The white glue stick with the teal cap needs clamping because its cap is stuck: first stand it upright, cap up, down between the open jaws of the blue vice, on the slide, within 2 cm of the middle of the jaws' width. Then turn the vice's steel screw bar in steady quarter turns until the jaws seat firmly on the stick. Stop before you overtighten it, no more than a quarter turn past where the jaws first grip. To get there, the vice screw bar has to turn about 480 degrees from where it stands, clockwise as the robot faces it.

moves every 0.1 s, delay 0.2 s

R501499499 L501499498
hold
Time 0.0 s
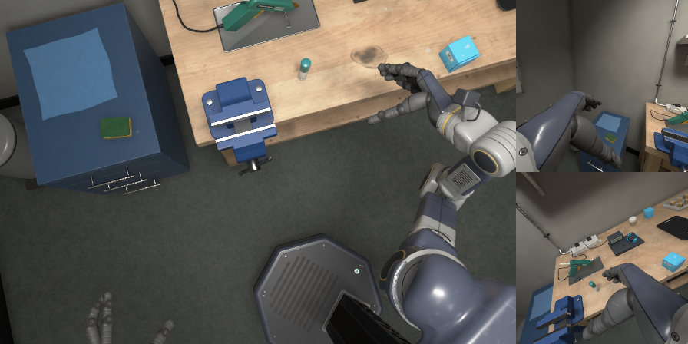C583 R554689311420559510529524593096t515488623i521606624m504606625r487607622l472604602e601728268 L446676212511566575581538455096t515512623i521394624m504394625r487393622l472396602e453726133

Ri501500500r500489501l500498501
R500499498i502500500m501500500r500458494l502476507 L500500499
Rm502500500r502436467l506446496
Rr503447447l507438468
Ri501500500r502475452l504460454
hold
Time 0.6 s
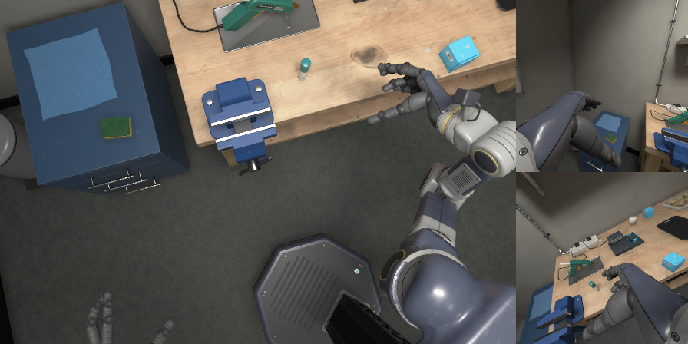C583 R554689311420559510529524593096t515488623i523605624m505606625r488565615l474579609e601728268 L446676213510566575581538455096t515512623i521394624m504394625r487393622l472396602e453726133

Rl501500485
Rt500501500i500499500m500499500r500500498l501500494
R499503502501500499500t500509501i500488501m500491500l501500496
R495508507501499497500t500511501i500485501m500488500
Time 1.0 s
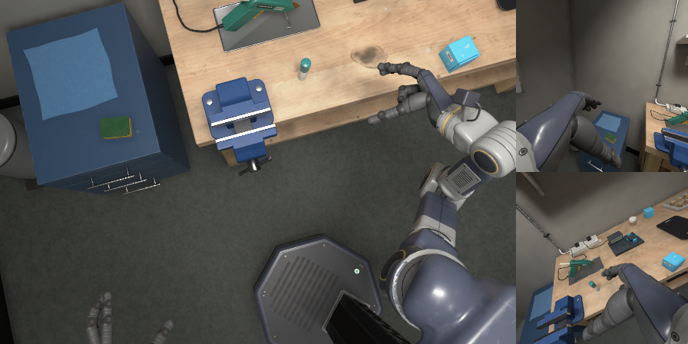C583 R554689311420559510529524593096t515488623i524605624m506606625r490540567l478539563e601728268 L446676213511566575581538455096t515512623i521394624m504394625r487393622l472396602e453726133

R489516515501498494500t500515501i500486500m500488500
R483525525503497490500t500513500i500489500m500488500
R479532531504497488500t500506500i500495500m500489500
R477535533504497488500t500506500i500496500m501495500
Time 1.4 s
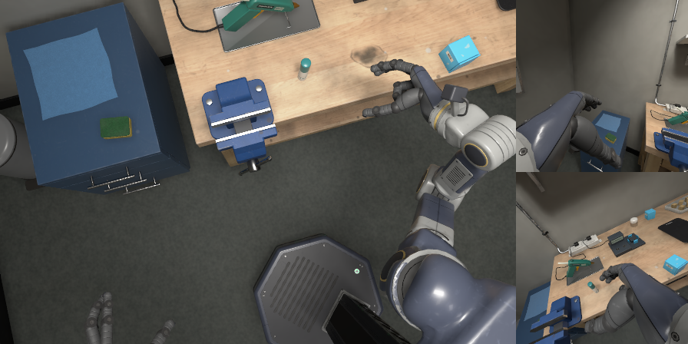C583 R552693315423563509529521593079t515499624i524591625m506595625r490540567l479539560e599730268 L446676212510566575581538455096t515512623i521394624m504394625r487393622l472396602e454726133

R477535533504497487500t500502500i500499500m501500500e491506499
R478535533504497487500t500510500i500496500m500499500r500501499l500500499
R478534533504497487500t500501500i500499500m500499500l501500500
R478533531504497488500t500508500i500496500m500494500r500500499l500500499
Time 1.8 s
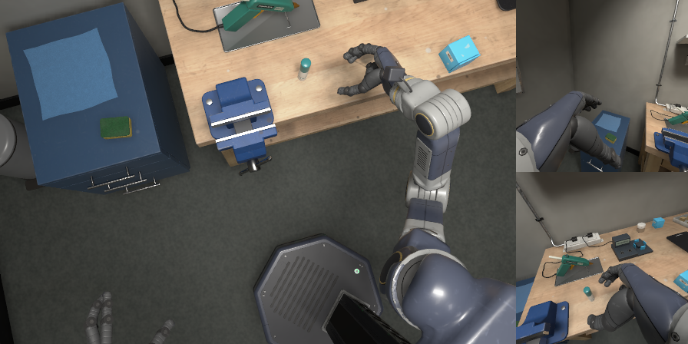C583 R542709330435576509526511596063t515508624i523585625m506587625r490540567l479539560e594734267 L446677213510566575581538455096t515512623i521394624m504394625r487393622l472396602e453726133

R482527525503498490500t500497500i500501500m500499500r500500501l500500501
R488518517502499493500
R494509509502500496500m500501500
hold
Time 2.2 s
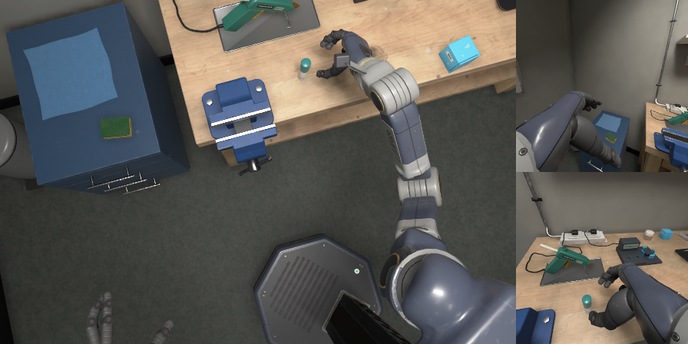C583 R533723343449586510522503597054t515513624i523582625m506583625r490540566l479539559e589734269 L446676213510566575581538455096t515512623i521394624m504394625r487393622l472396602e453726133

Ri500501500r500500499
hold
hold
hold
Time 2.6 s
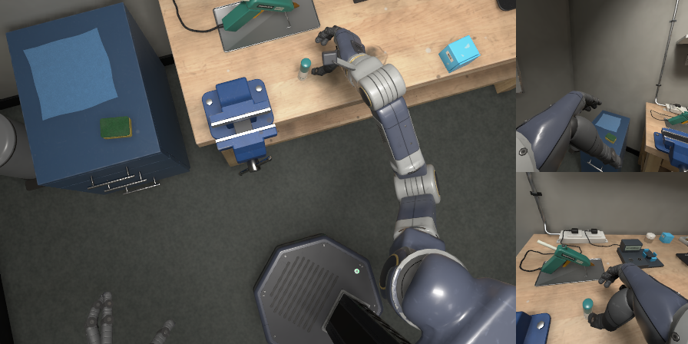C583 R532726346452587511522500597060t515509624i524584625m506584625r490540567l478539560e588734270 L446676213510566575581538455096t515512623i521394624m504394625r487393622l472396602e453726133

hold
R501498498
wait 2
Rt500501500i500499500m500499500
R499503498t500505500i500495500m500495500e502500498
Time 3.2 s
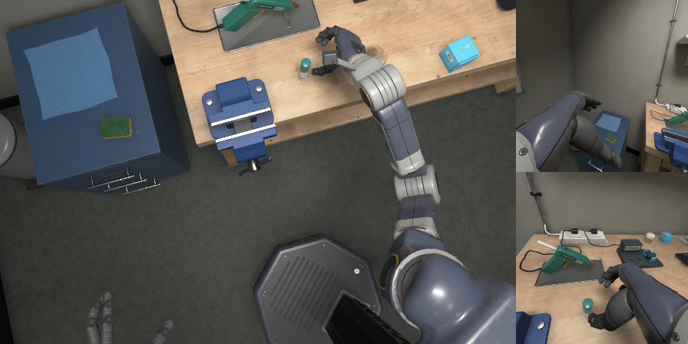C583 R532726346452587511523500597060t515509624i524584625m506584625r490540566l478539560e588734269 L446676213511566575581538455096t515512623i521394624m504394625r487393622l472396602e453726133

R497508498
R494513497t500505500i500495500m500495500
R491517497t500504500i500495500m500495500
R491519498t500504500
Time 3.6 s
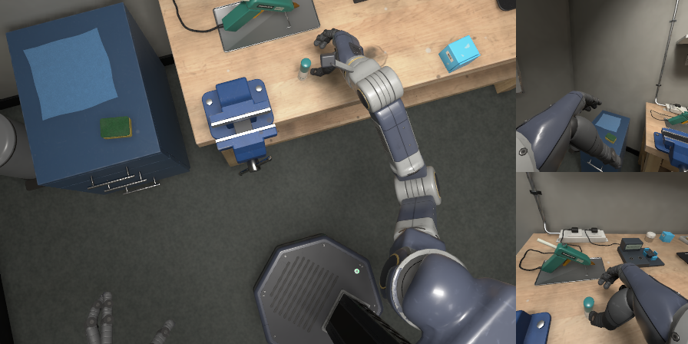C583 R531728345452587511523500597052t515513624i524580625m506580625r490540566l478539560e589735268 L446676213511566575581538455096t515512623i521394624m504394625r487393622l472396602e454726133

R492517500t500501500i500499500m500499500l501500499
R494511500t500507499i500497499m500497499r500500499
R496506499t500506500i500495500m500495500r500500501
R498503499t500511500i500488500m500488500r500500501
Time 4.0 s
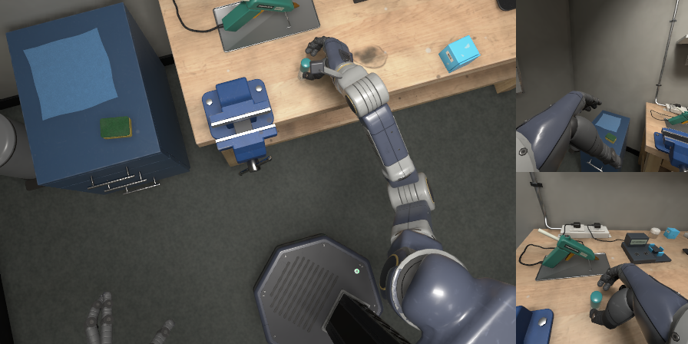C583 R527736345452587511523500597045t515517624i524576625m506576625r490540566l479539560e586739265 L446676213511566575581538455096t515512623i521394624m504394625r487393622l472396602e454726133

Rt500510500m500489500r500500501
R500500499t500510500i500489500m500489500
Rt500503500i500495500m500495500
Rt500500499i500499500m500499500
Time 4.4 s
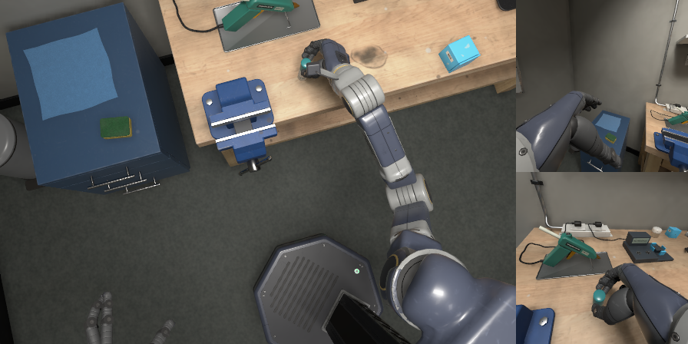C583 R526738345452587511522500597022t515528624i524565625m506565625r490540566l479539559e585739264 L446676213511566575581538455096t515512623i521394624m504394625r487393622l472396602e454726133

Rt500507498i499498499m500498498r500500498l500500499
R501499499t501515496i499495498m500495497r500500497l500500497
R501494499t501517495i499493498m499493497
R500488498r500500497
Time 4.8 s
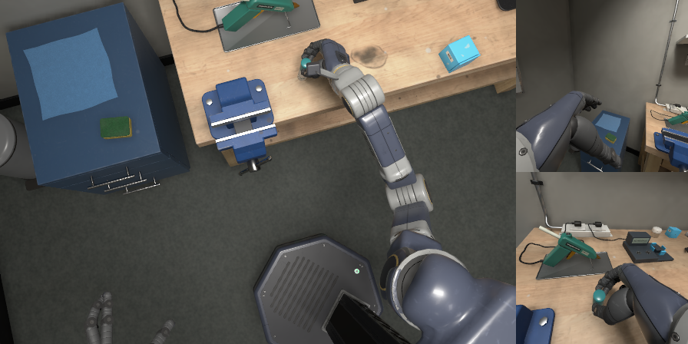C583 R526738345452587511523500597020t515528624i523563625m506563625r490540565l479539559e585739264 L446676213510566575581538455096t515512623i521394624m504394625r487393622l472396602e454726133

R497479496501498500500t501516495i499492497m499491497r500500497l501501498e504490512
R494472492501495500500m500491497l501501498
R488466486500492500500r500500497l501501498
R482463481500490499500i499492498l500500498
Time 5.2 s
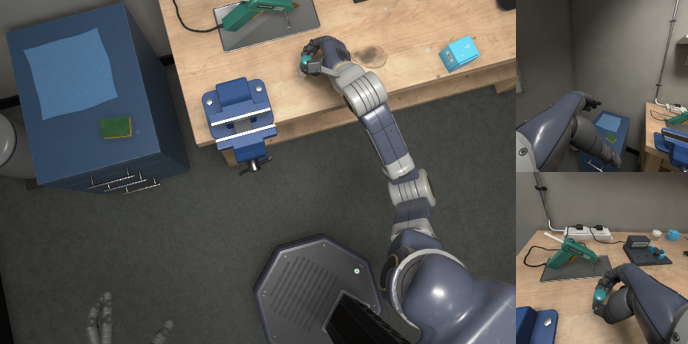C583 R525731345452587511520499598018t515530624i524563625m506563625r490540562l479540556e586737267 L446676213511566575581538455096t515512623i521394624m504394625r487393622l472396602e454726133

R478463477501487499500r500501497l500500498
R476465474501486499500e496479522
R475466473501485499500r500501498l500501498e494477522
R474469473500485499500e490478520
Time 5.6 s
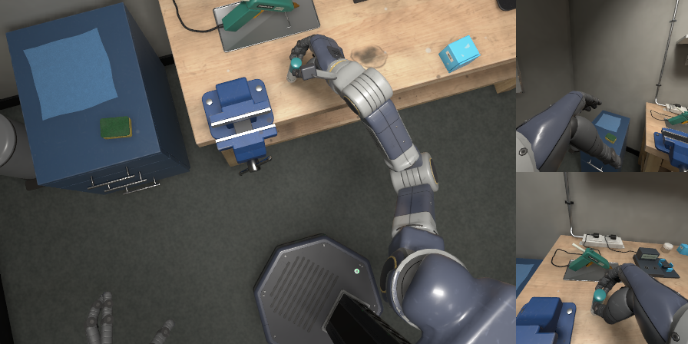C583 R517716336452588503504499600018t515530624i524563625m506563625r490540559l479540553e585730275 L446676213510566575581538455096t515512623i521394624m504394625r487393622l472396602e454726133

R472475472500485499500r500501498e487483516
R471483471501485499500e486488512
R470492469501485499500e485494508
R470497468500486500500r499501499l500501499e485497506
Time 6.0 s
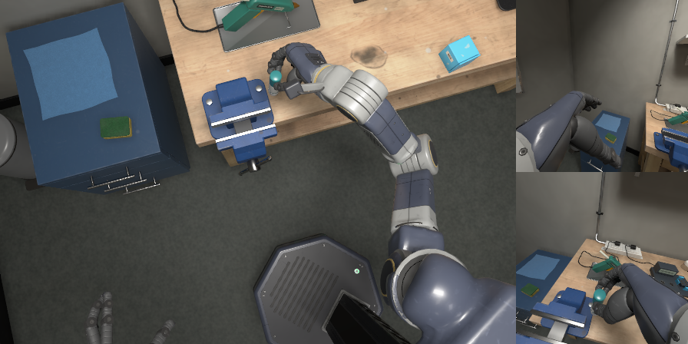C583 R505704323454589493481498598018t515530624i524563625m506563625r490541557l478541552e581721284 L446676213511566575581538455096t515512623i521394624m504394625r487393622l472396602e454726133

R472499471500487500500
R476500475500488499500
R483500481500491500500
R490499488500495500500
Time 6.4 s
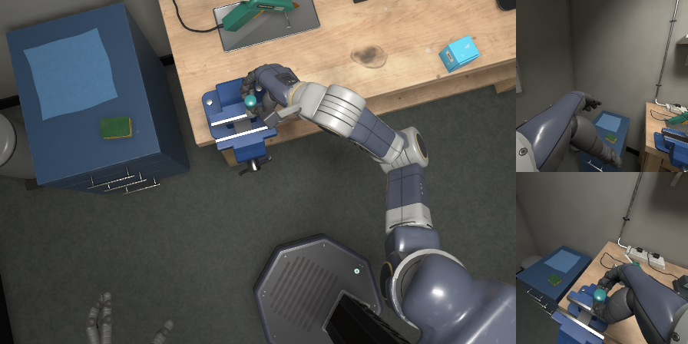C583 R492703310458589484461498592018t515530624i524563625m506563625r490542556l478542551e575719287 L446676213511566575581538455096t515512623i521394624m504394625r487393622l472396602e453726133

R496499494
hold
hold
hold
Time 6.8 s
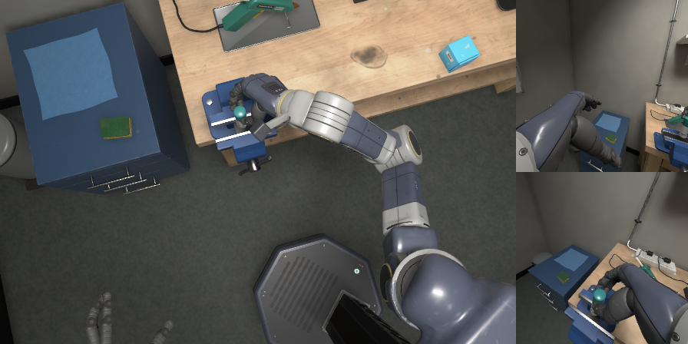C583 R488703306460590482455498589018t515530624i524563625m506563625r490542556l478542551e571718288 L446676212511566575581538455096t515512623i521394624m504394625r487393622l472396602e453726133

R501502498501500500500
R501505496502500499500
R501511497
R501516498
R501522499
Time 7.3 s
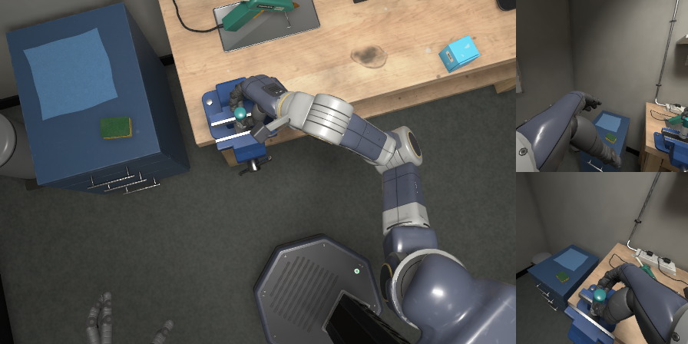C583 R488705305460590483455497589018t515530624i524563625m506563625r490542556l478542551e572719287 L446676213511566575581538455096t515512623i521394624m504394625r487393622l472396602e453726133

R501527499e508518485
R501526499e508517485
R501522499e505515486
R500515499e503511490
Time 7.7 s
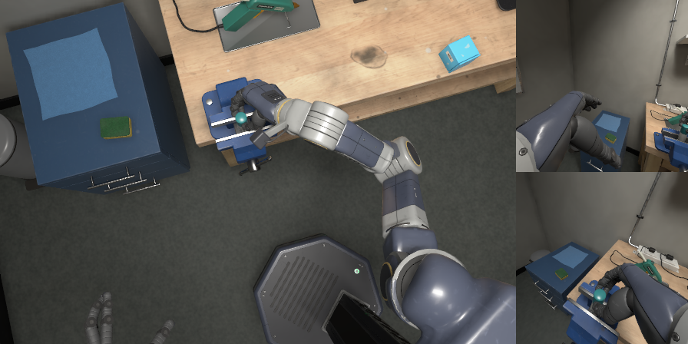C583 R488715305460590483455497589018t515530624i524563625m506563625r490542556l478542551e574726282 L446676213511566575581538455096t515512623i521394624m504394625r487393622l472396602e453726133

R500509499e502506494
hold
R501500499
hold
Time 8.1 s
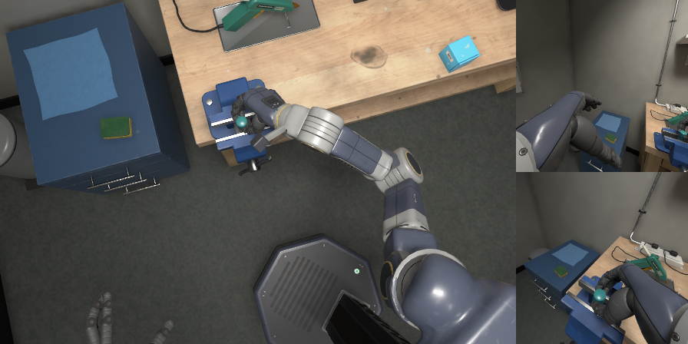C583 R488722305460590483455497589018t515530624i524563625m506563625r490542556l478542551e576731277 L446676212511566575581538455096t515512623i521394624m504394625r487393622l472396602e454726133

hold
Rt500508498i499496499m500496498 L505505502
R501499499t499500500i500499500m500499500 L510513506
R501498499t500498500i500502500m500502500 L516524512
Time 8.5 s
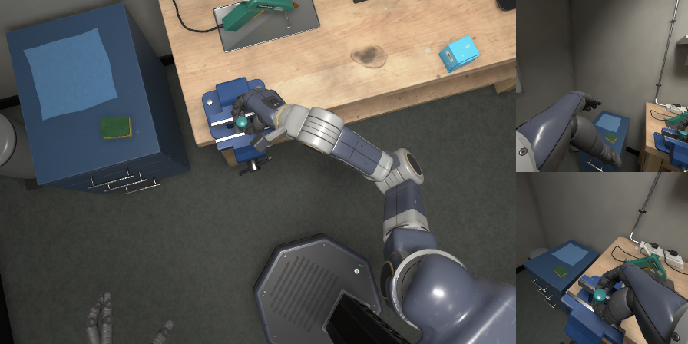C583 R488722305460590483455497589018t516530624i524563625m506563625r490542556l478542551e576731277 L446677213510565575581538455096t515512623i521394624m504394625r487393622l472396602e454726133

R502496500t500498500i500503500m500503500 L522533517501500500500
R503493500t500497500i500504500m500504500 L526538520
R506488501t500493500i500508500m500509500r500499502l500499501 L527540520
R511481503t500484500i500516500m500516500r500498506l501497503 L528540520
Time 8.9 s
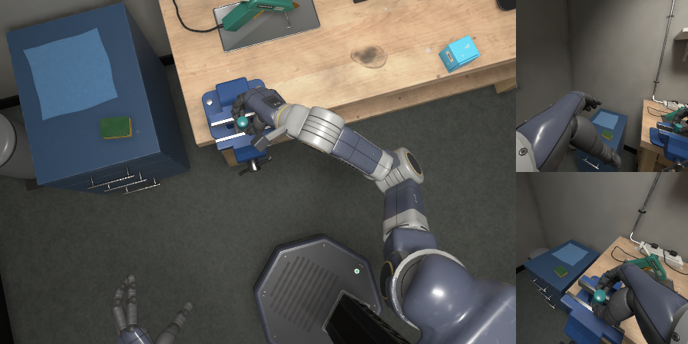C583 R488721306461590483455497589023t515528624i524565625m506565625r490542556l478542551e576731277 L454689219511565575581538456096t515512623i521394624m504394625r487393622l472396602e462735134

R517475506t500487500r500499505l500499504 L528540521501499500500e548526495
R525472509t500491500r500499503l500499503 L527541521
R532472512r500500502l501499506 L527541521
R537473515r500500502 L527540520501500500500
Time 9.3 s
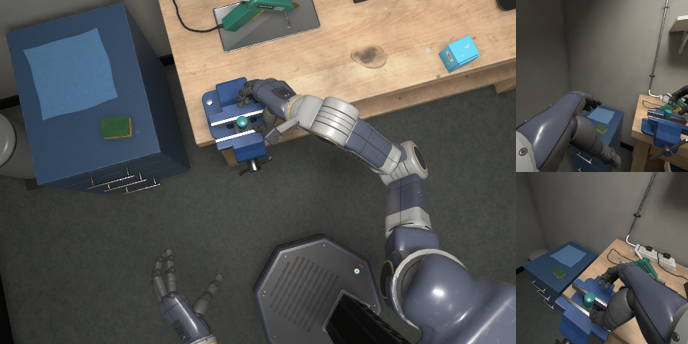C583 R494713308460590483455497589051t515514624i524580625m506580625r490541561l478540554e577727281 L466707229510564576581539457096t515512623i521394624m504394625r487393622l472396602e482748134

R539475516t500499500r500500502e520485505 L527541520
R537476514r500500502e520484504 L527541521
R534478513r500500502 L526541521
R525483509r500500502 L526541520501500499500
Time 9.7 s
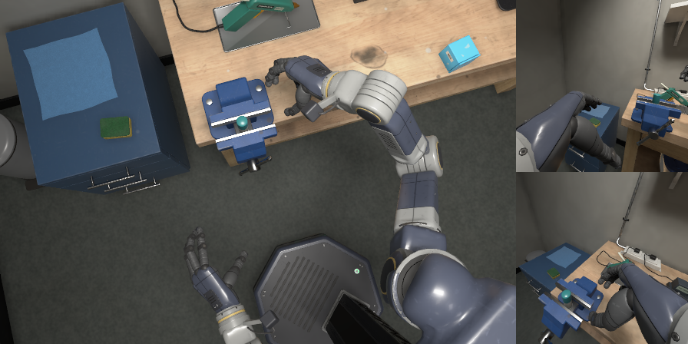C583 R510701315460590483455497589055t515512624i524582625m506582625r490541563l479539559e584720284 L478725239510564576581539457096t515512623i521394624m504394625r487393622l472396602e505755130

R515490505r500500502 L527541520
R507495502 L527540520
L526540520501499500500
L527541521
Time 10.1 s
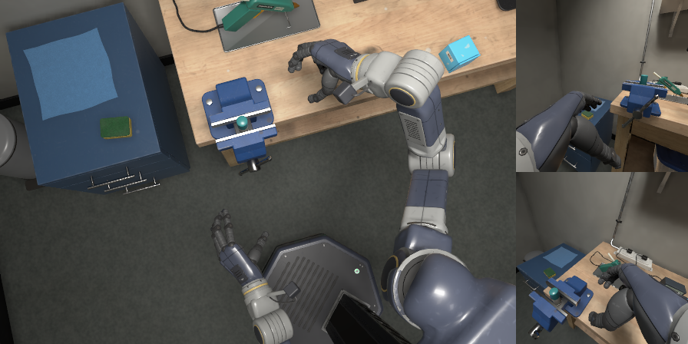C583 R520695319460590483455497589055t515512624i524582625m506582625r490540565l479539559e589716285 L490744249511563577582539457096t515512623i521394624m504394625r487393622l472396602e515755127

L527541521
L525538519
L523534517
L517525513501500499500
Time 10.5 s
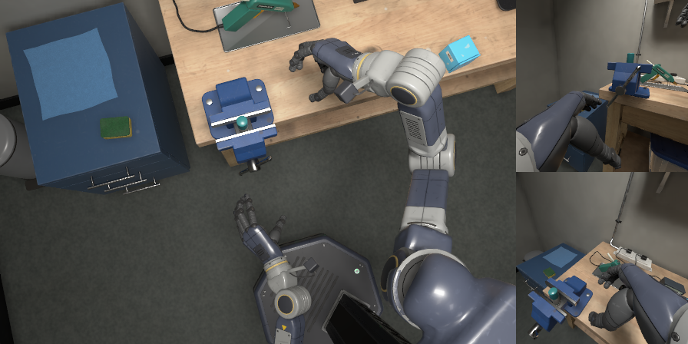C583 R520695320460590483455497589055t515512624i524582625m506582625r490540566l479539559e590715285 L502762259510563577582539458096t515512623i521394624m504394625r487393622l472396602e507755130

L511515508
L505507503
hold
hold
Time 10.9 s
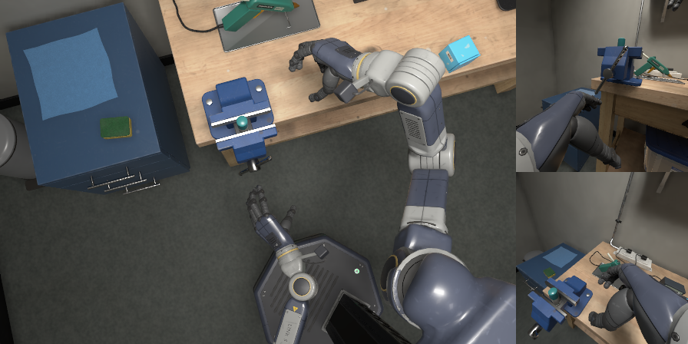C583 R520695320461590483455497589055t515512624i524582625m506582625r490540566l479539559e590715285 L508772264510562578582539458096t515512623i521394624m504394625r487393622l472396602e498753139

hold
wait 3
L501499498
hold
L500499498
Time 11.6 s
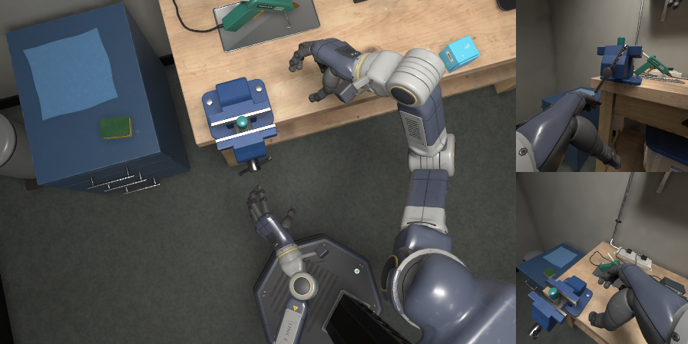C583 R520695320460590483455497589055t515512624i524582625m506582625r490540566l479539559e590715285 L508773264510562578582539458096t515512623i521394624m504394625r487393622l472396602e498753139

hold
hold
Lt505497501i500497499m500499500
Lt534476502i501487494m500492499r500497499
Lt557446489i503478488m500478495r499488496l498496497
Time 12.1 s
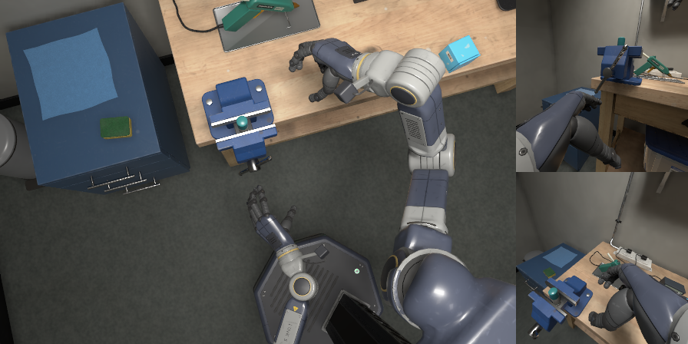C583 R520695320460590483455497589055t515512624i524582625m506582625r490540566l479539559e590715285 L508772264510562578582539458096t515512623i521394624m504394625r487393622l472396602e498753139

Lt554419469i505468477m500465486r497475488l494493495
Lt517410453i505474479m500468483r496472484l491487489
Lt486432460m500479486r497480486l490484486
Lt477462478i501494494m501489491r498489491l493488489
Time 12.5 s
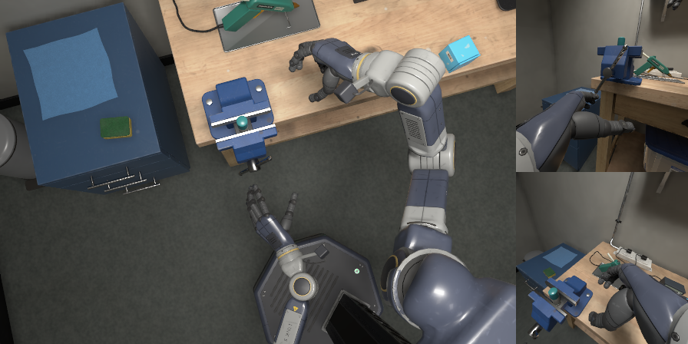C583 R520695320460590483455497589055t515512624i524582625m506582625r490540566l479539559e590715285 L508772264510562578582539458078t571466615i524374614m504372621r486381617l470394601e498753139

Lt486487493i500499499m501496497r499496496l497494494
Lt494502505i501504504m500519512r500508506l499499498
Lt493511513i502514512m500577516r503554519l502524514
Lt485518516i503521516m501606479r506595494l511566509
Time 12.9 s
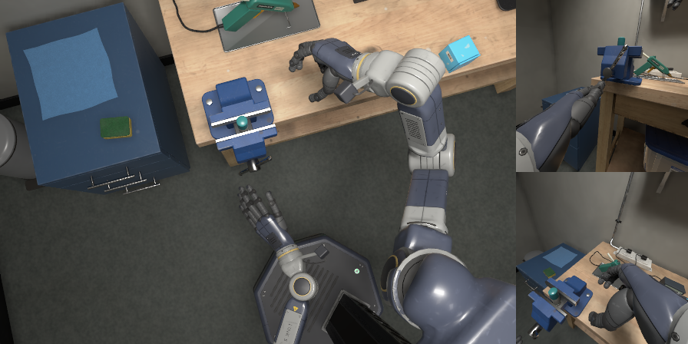C583 R520695320460590483455497589055t515512624i524582625m506582625r490540566l479539559e590715285 L508772264510562578582539458029t559398576i527359601m505350606r483360603l461380589e498753139

Lt478520515i501525516m501584444r506590454l517581476
Lt481514508r504551441l512556454
Lt489505502l508520459
Lt497502499i500504501m500500492
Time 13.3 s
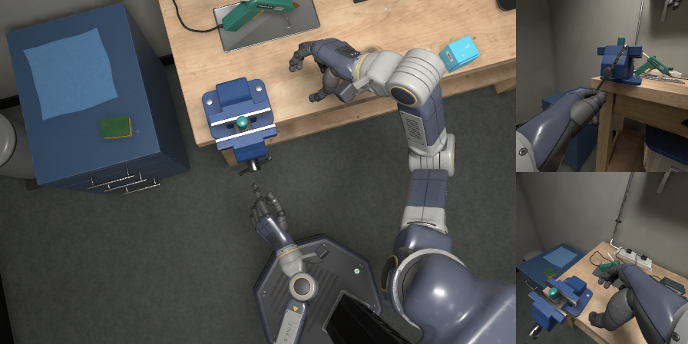C583 R520695320460590483455497589055t515512624i524582625m506582625r490540566l479539559e590715285 L508772264510562578582539458000t544414593i529380617m505455594r489452601l470443599e498753139

Lt500502500r500499494l501499495
L499500504l500499496
L496500514t500502500
L493499523501500501500
